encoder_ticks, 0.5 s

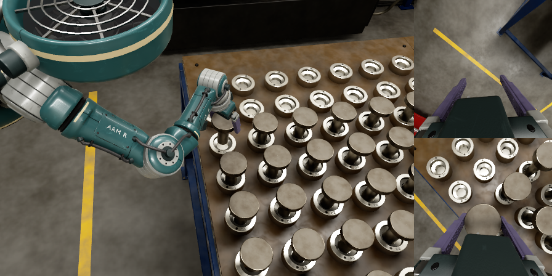R joints 22 48 -19 90 47 -78 14, 401 -346 132, 34 -1 -94, -3 -100 0, 76. L joints 47 38 -46 66 55 -88 15, 396 296 107, 0 0 -100, 0 -100 0, 80. Torso joints 739. Camera -147 -652 895, 49 33 -80, 58 -81 3
2298,2597,1836,3068,2580,1157,2209,76,2587,2485,1521,2797,2678,1044,2222,80,739

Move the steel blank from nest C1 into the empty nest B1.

2371,2553,1803,3041,2553,1121,2222,62,2589,2482,1520,2792,2677,1046,2220,80,739
